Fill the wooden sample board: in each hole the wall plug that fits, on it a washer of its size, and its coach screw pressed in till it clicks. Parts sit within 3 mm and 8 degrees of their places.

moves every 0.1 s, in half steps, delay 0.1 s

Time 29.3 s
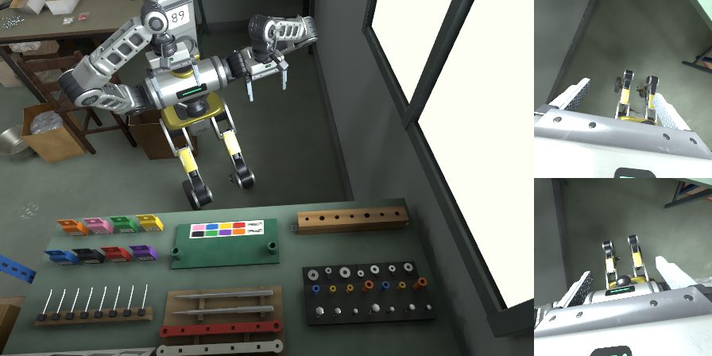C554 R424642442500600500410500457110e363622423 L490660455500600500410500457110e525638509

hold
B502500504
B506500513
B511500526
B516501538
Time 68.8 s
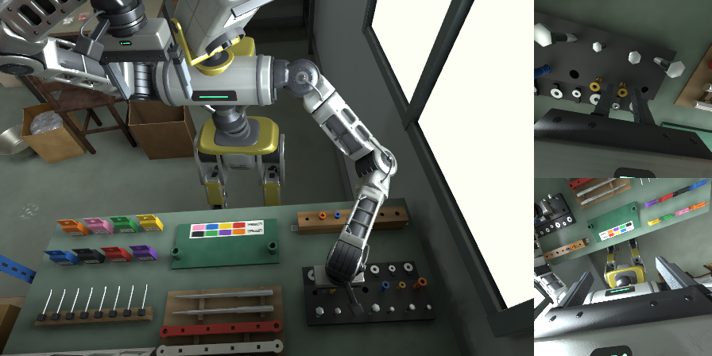C554 R443587365500600500400500507110e381566378 L531709308500600500400500496032e562659373

L500500500500500500468
hold
hold
hold
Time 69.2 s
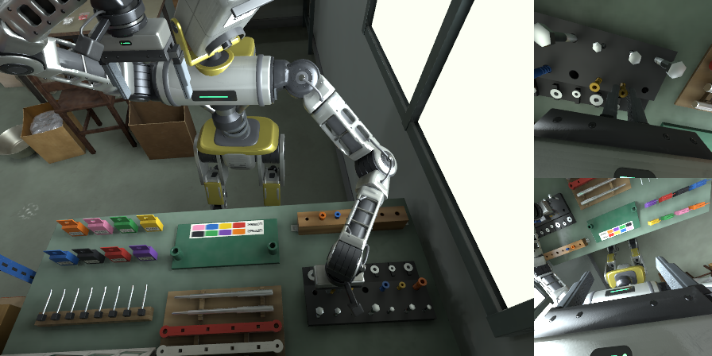C554 R443587365500600500400500507110e381566378 L531709308500600500400500496015e562659373

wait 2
L500492500
L500484500
L500474500
L500464500
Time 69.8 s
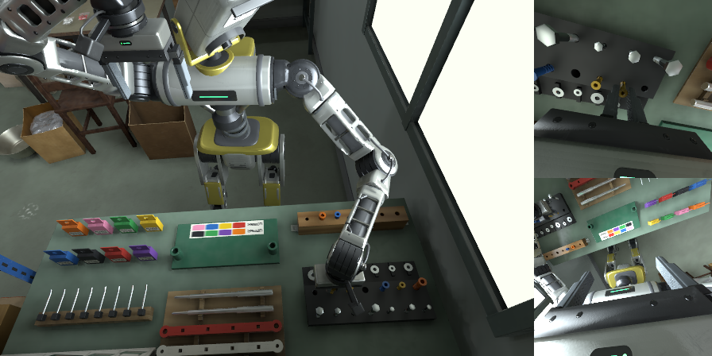C554 R443587365500600500400500507110e381566378 L531707308500600500400500496015e562658373

L500450503
L498444512
L497450534
L496462557e538478527
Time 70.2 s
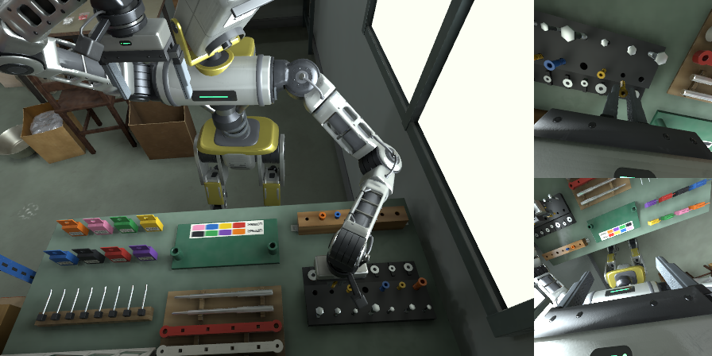C554 R443587365500600500400500507110e381566378 L531694311500600500400500496015e565655373

L491476569e544472535
L485488574e537480537
L476498574
L472500570
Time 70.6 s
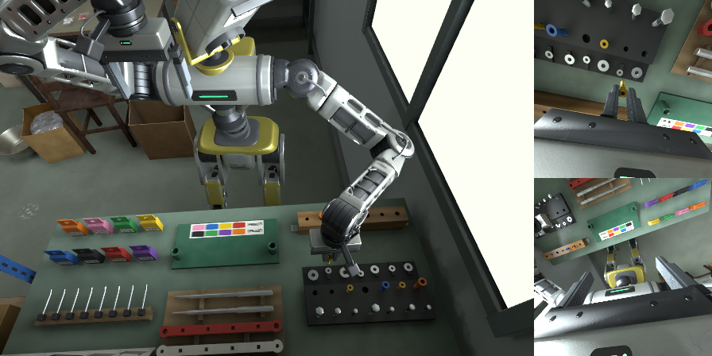C554 R443587365500600500400500507110e381566378 L527691327500600500400500496015e573651381

L470500569
L470502572
L473502572
L474502570
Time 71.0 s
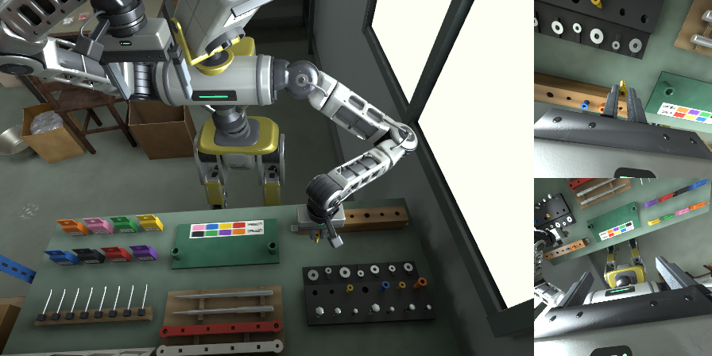C554 R443587365500600500400500507110e381566378 L522691341500600500400500496015e576651385

L483504567
L489506559
L495504549
L497504537
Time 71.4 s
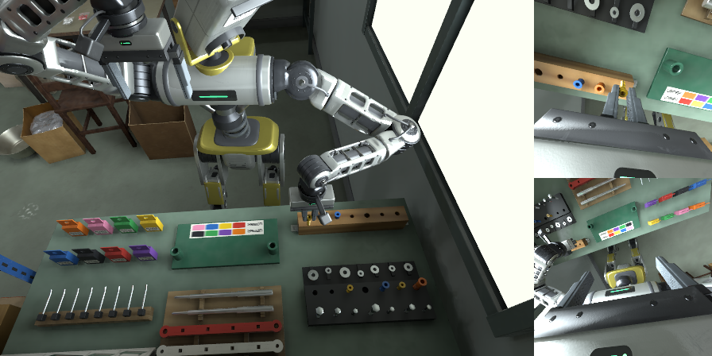C554 R443587365500600500400500507110e381566378 L518692354500600500400500496015e579649390

L499504526
L500502516
hold
hold
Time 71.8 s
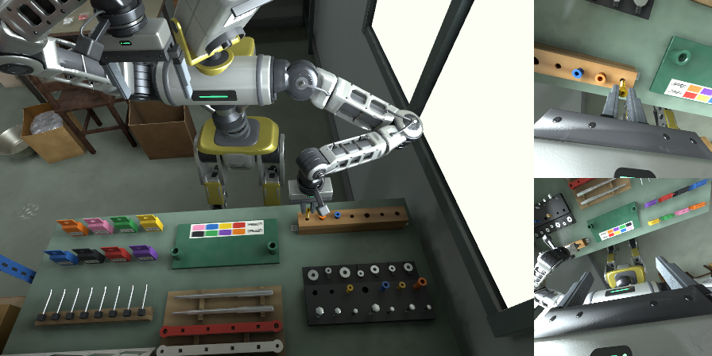C554 R443587365500600500400500507110e381566378 L518692359500600500400500496015e581648393

L500500500
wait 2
L500504503
L500510503
L500512503
L500510500
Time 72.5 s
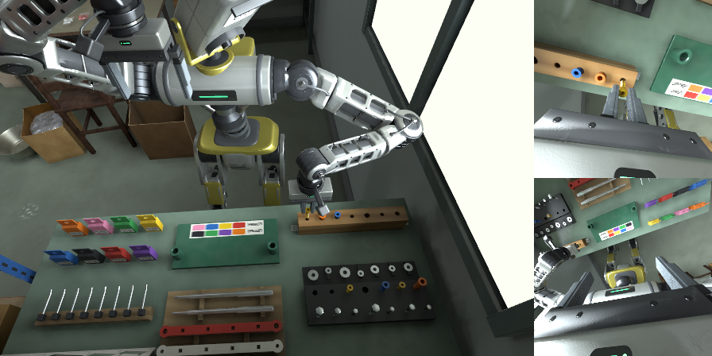C554 R443587365500600500400500507110e381566378 L518694360500600500400500496015e581648394

L500510500
L500512500
L500512500
L500510500
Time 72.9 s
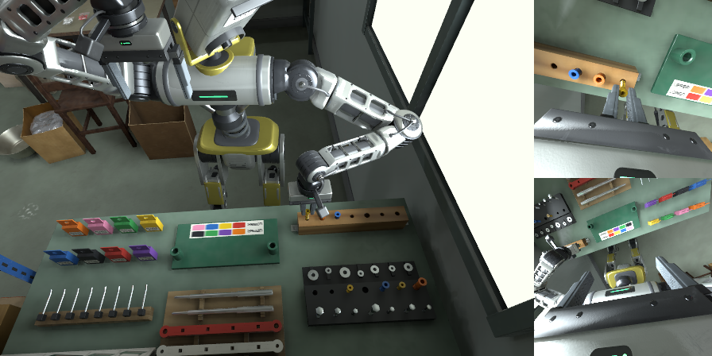C554 R443587365500600500400500507110e381566378 L518696360500600500400500496015e581648395

L500510500
L500512500
L500512500
L500510500
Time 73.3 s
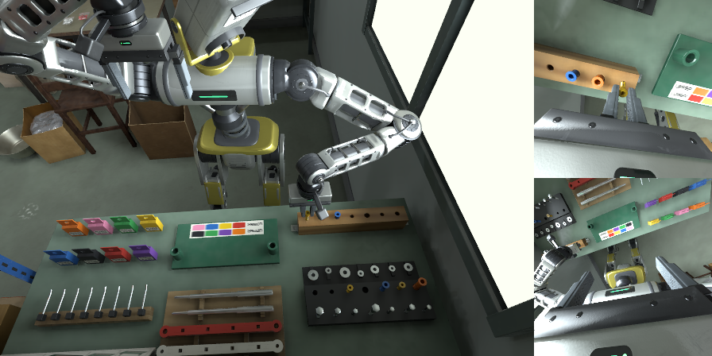C554 R443587365500600500400500507110e381566378 L518699360500600500400500496015e581649395

L500510500
L500512500
L500512500
L500510500
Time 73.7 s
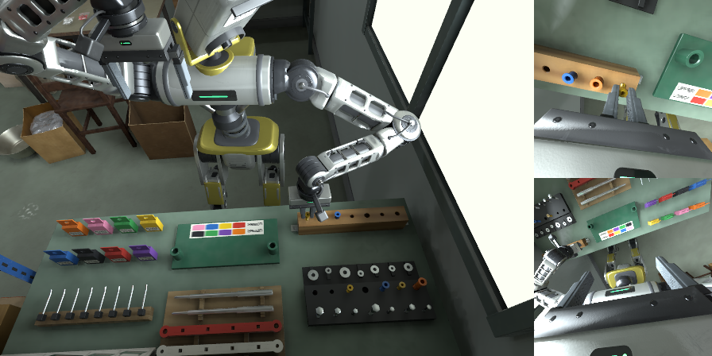C554 R443587365500600500400500507110e381566378 L518701360500600500400500496015e581650396

L500510500
L500510500
L500506500
L500500500
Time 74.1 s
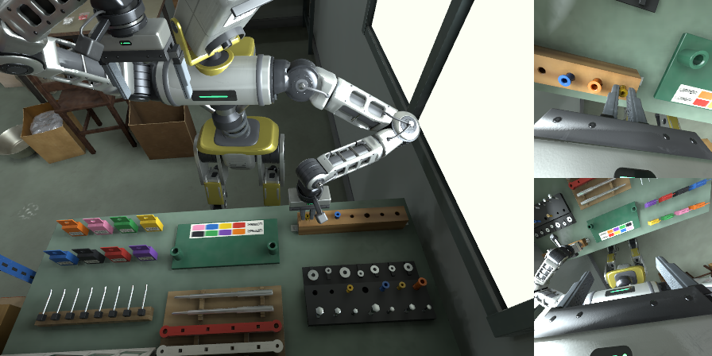C554 R443587365500600500400500507110e381566378 L518703360500600500400500496015e580650396

hold
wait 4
L500500500500500500514
L500500500500500500513
hold
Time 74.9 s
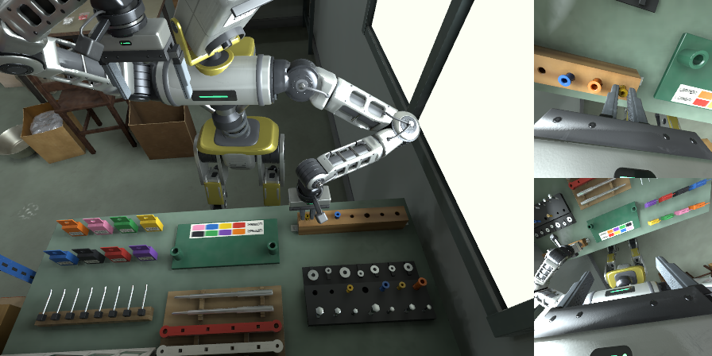C554 R443587365500600500400500507110e381566378 L518703360500600500400500496028e580650396

hold
L500498500
L500490500
L501482496
L505474485
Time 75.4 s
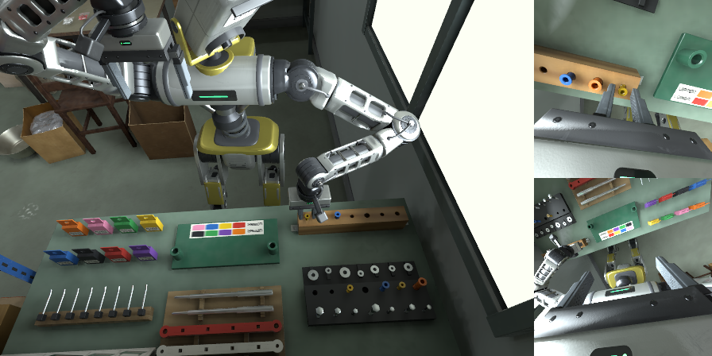C554 R443587365500600500400500507110e381566378 L518701360500600500400500496028e581650395

L511472472
L519482453
L526492438
L527498431
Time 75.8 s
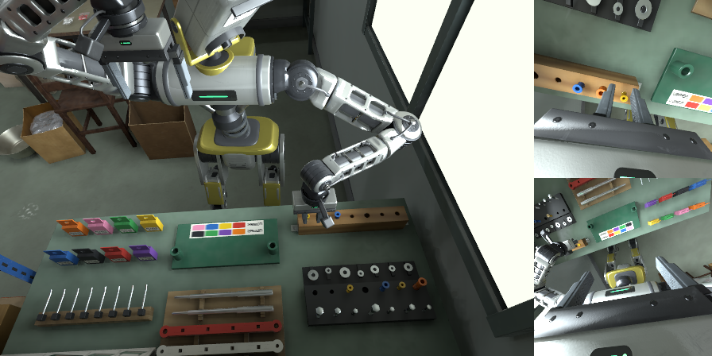C554 R443587365500600500400500507110e381566378 L521697352500600500400500496028e580649393

L526500430
L524500431
L526502433
L525514437
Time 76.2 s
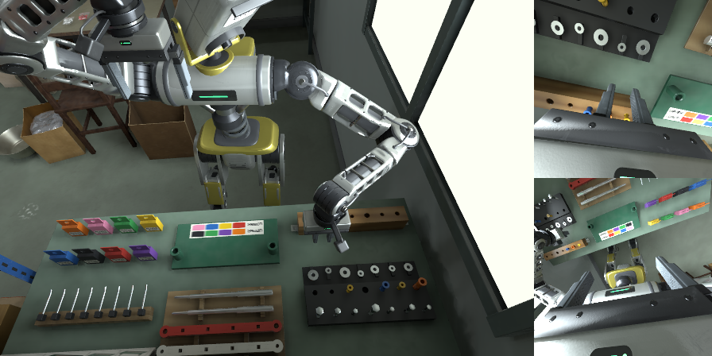C554 R443587365500600500400500507110e381566378 L527697337500600501400500496028e578650388

L520530443
L512548458
L505560473
L501556483500498500500
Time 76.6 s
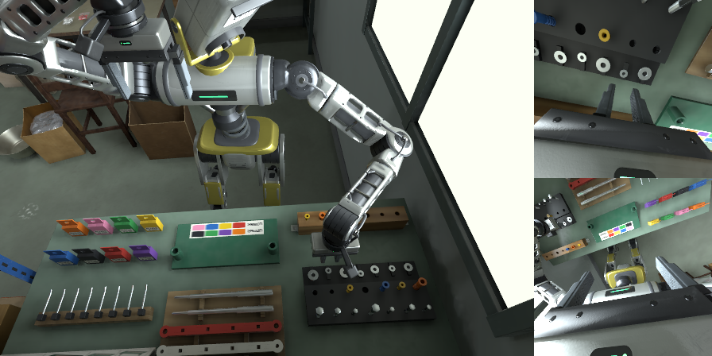C554 R443587365500600500400500507110e381566378 L531706325500600501400500496028e573655384

L502544488
L501528493
L498516496
hold
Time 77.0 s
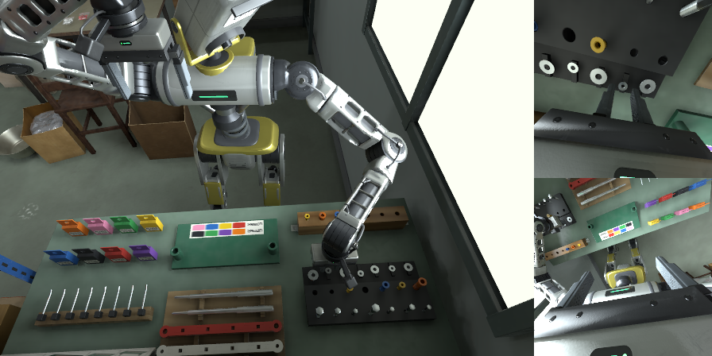C554 R443587365500600500400500507110e381566378 L531713323500600501400500495028e571658383

L501502498
hold
hold
L500504500
L500510503
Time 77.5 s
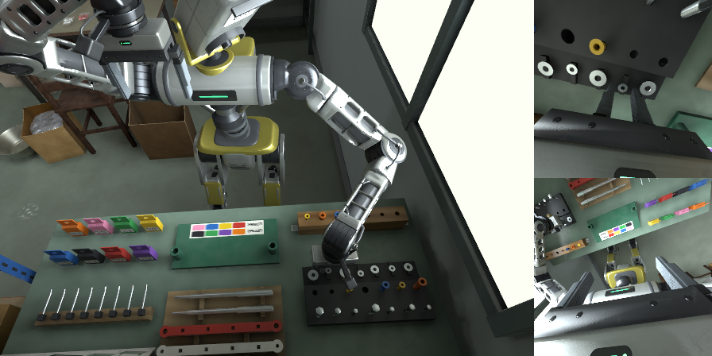C554 R443587365500600500400500507110e381566378 L531714323500600501400500495028e571658383

L500516503
L502520501
L500516500
L500510500
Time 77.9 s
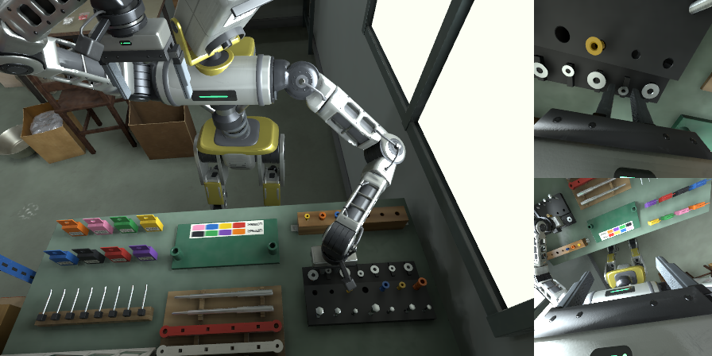C554 R443587365500600500400500507110e381566378 L531717323500600501400500495028e570659384

hold
hold
hold
L498500499500500500472
hold
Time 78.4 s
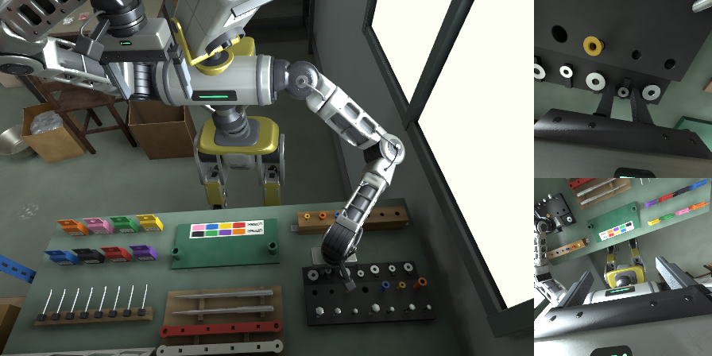C554 R443587365500600500400500507110e381566378 L531718323500600501400500495028e570659384

hold
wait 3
L500494500
L502486501
L502474501
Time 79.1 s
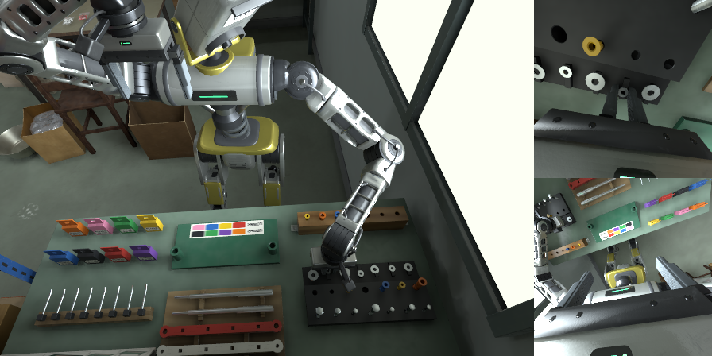C554 R443587365500600500400500507110e381566378 L531718323500600501400500495017e570659384

L502464501
L499456507
L499450517
L498448530
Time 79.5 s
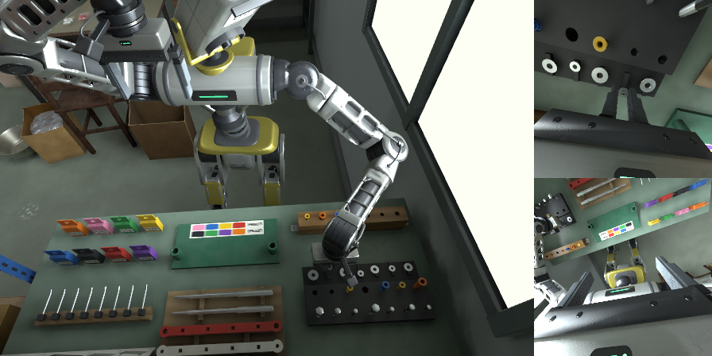C554 R443587365500600500400500507110e381566378 L531710324500600501400500495017e572656384

L496450541
L489458553
L479468558
L469482558
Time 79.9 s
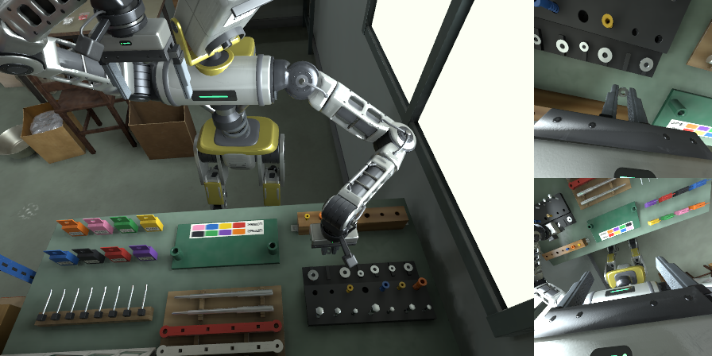C554 R443587365500600500400500507110e381566378 L529699335500600500400500495017e577651388

L462494557
L462502557
L466506558500502500500
L476510556
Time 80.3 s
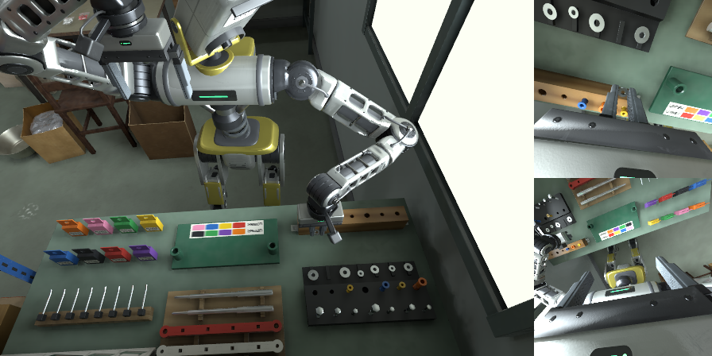C554 R443587365500600500400500507110e381566378 L521697347500600501400500495017e578652391

L486510551
L492510543
L497508534
L499506523
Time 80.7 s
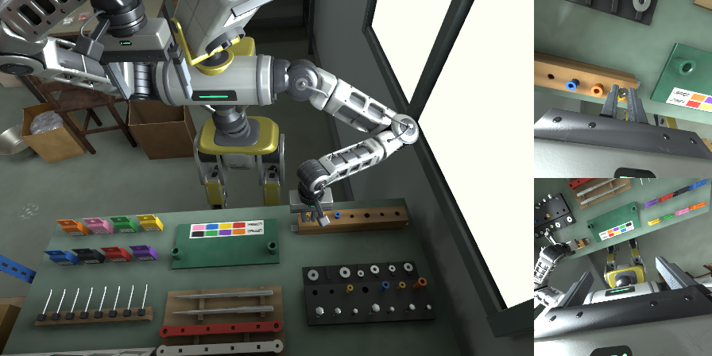C554 R443587365500600500400500507110e381566378 L518699357500600500400500496017e580651394

L500504513
hold
hold
L500500500
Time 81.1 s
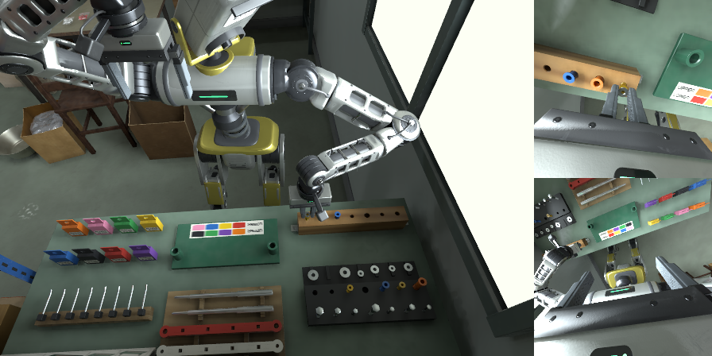C554 R443587365500600500400500507110e381566378 L518700360500600500400500496017e581650396

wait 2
L500502500
L500506497
L500506497
L500504500
hold
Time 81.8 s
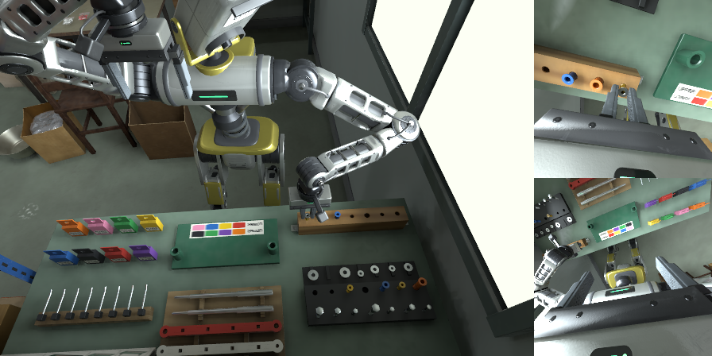C554 R443587365500600500400500507110e381566378 L518701360500600500400500496017e580650396

L500504500
hold
L500504500
hold
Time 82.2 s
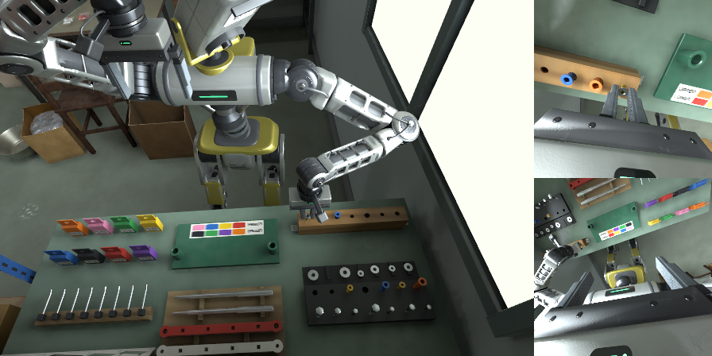C554 R443587365500600500400500507110e381566378 L518702360500600500400500496017e580650396

L500500500
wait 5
L500500500500500500515
L500500500500500500510
hold
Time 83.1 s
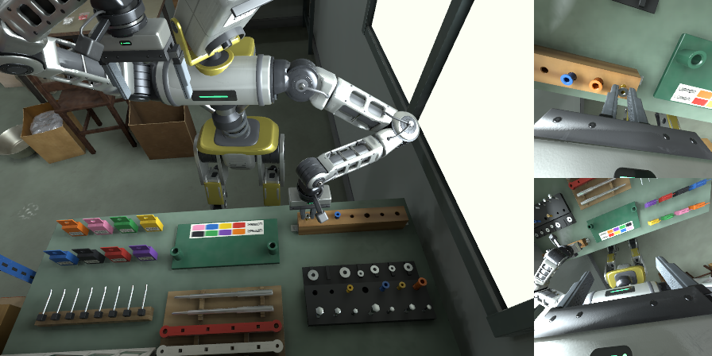C554 R443587365500600500400500507110e381566378 L518702360500600500400500496032e580650396

hold
L500498500
L501490498
L501482496
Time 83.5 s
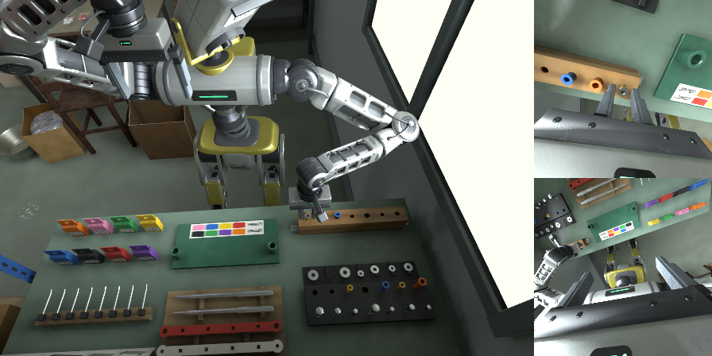C554 R443587365500600500400500507110e381566378 L518701360500600500400500496027e580650396

L501480480
L500482463
L501490446
L503498434500500500514
